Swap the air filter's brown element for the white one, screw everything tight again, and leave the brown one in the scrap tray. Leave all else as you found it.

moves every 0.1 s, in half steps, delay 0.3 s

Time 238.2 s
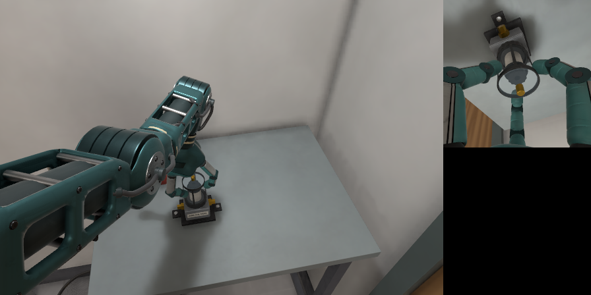C545 R480646367514598512570482570048t500468651i528516652m472516652e469569310

R502500502502616498500
R502500502502616498500
R504500501502616498500
R504500501502616498500
R504500501502616498500
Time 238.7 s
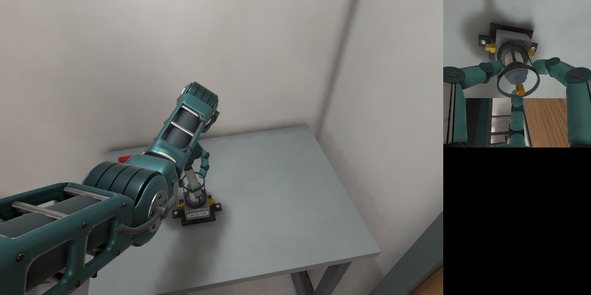C545 R480647367517598492592481466048t500468651i528516652m471516652e468579302

R502500500502610498500
R502500500500572498500t500531485i460478474m540477473
R500500498500532500500i460478474
Rt500529486i460479473
Ri460479473
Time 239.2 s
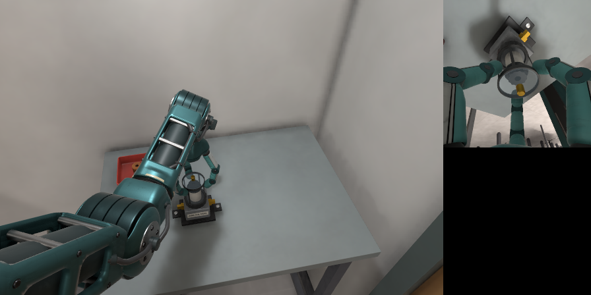C545 R481647368504598483525482405047t500470651i528516652m471517652e466584297

Rt500522491i468483483m533481482
Rt500508497i488494496m512493496
Rt500499500i500500501m500500501
Rt500499500i501500500m499500500
R499500494500508498500t500499500i501501500m499500500
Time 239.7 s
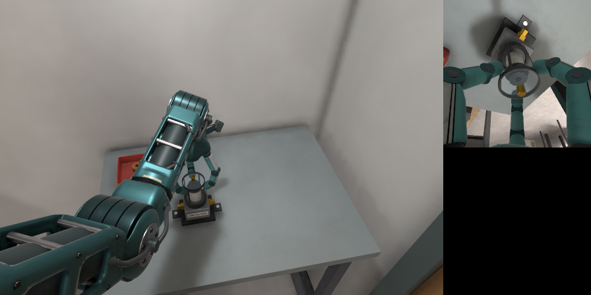C545 R481647368503598483524482404048t500470651i528516652m470517652e466584297

Rt500499499i501500499m499501499
R500502498t500495500i505503500m496503500
R500502500498500500500t500487501i511506500m491505500
R500494500500498500500t500483501i511506500m491505500
R500466500508490501500t500491501i507504500m493504500
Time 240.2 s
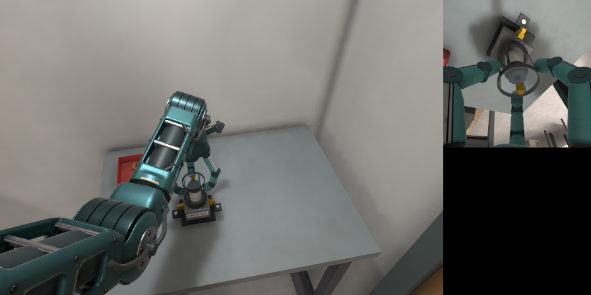C545 R480646367503598483519482403055t500465651i531518652m468518652e465585296

R500438498516484504500
R497416495519480507500
R489408494519478507500
R463416491515482506500
R435434491509488505500
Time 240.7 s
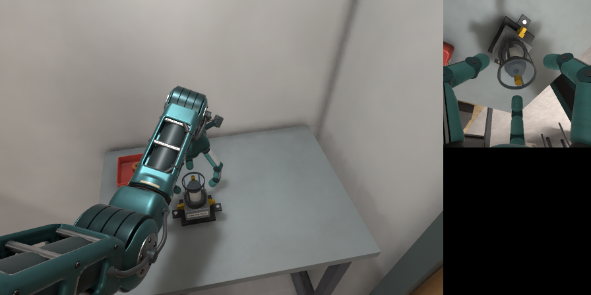C545 R480638367502599489527489404080t500451652i541524652m459524653e466588293

R411456490504494503500
R404468491
R411476490
R427480490
R456488494
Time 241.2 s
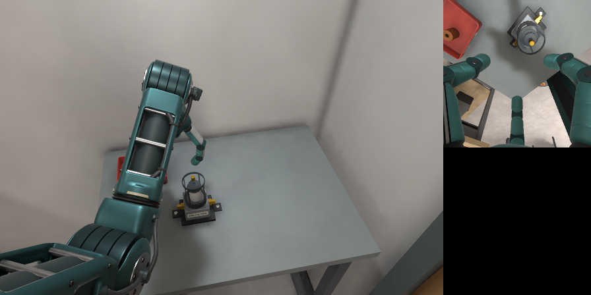C545 R466621365500600500538500408080t500451652i542524652m458524653e460591290

hold
hold
hold
hold
hold
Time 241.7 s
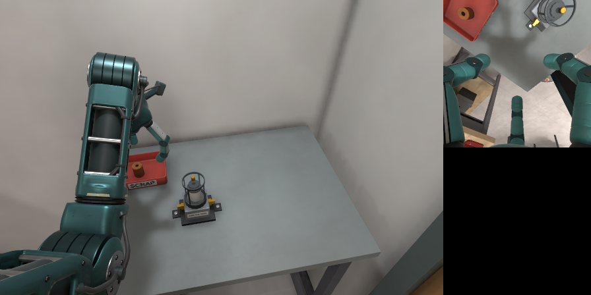C545 R453617363500600500538500407080t500451652i542524652m458524653e455591290

hold
hold
hold
hold
hold
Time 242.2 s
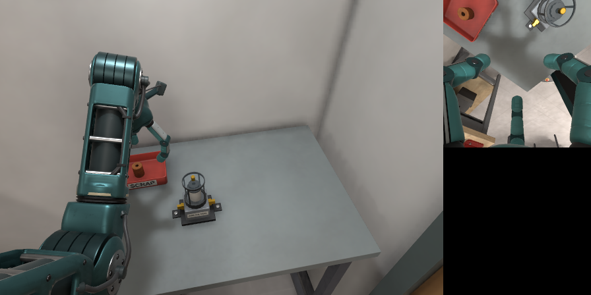C545 R453617364499600500538500407080t500451652i542524652m458524653e455591290

hold
hold
hold
hold
hold
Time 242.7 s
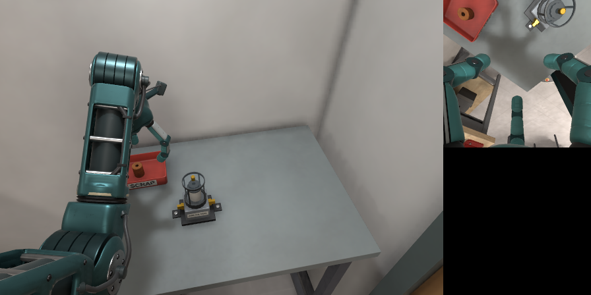C545 R453617364499600500538500407080t500451652i542524652m458524653e455591290

hold
hold
hold
hold
hold
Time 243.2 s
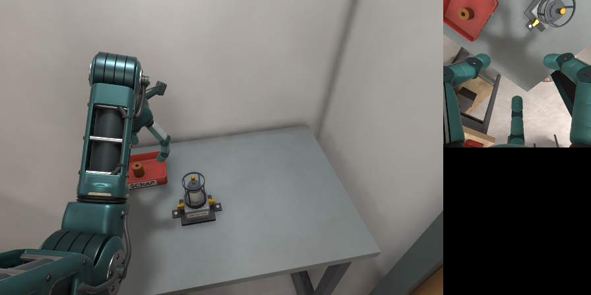C545 R453617364499600500538500407080t500451652i542524652m458524653e455591290

done
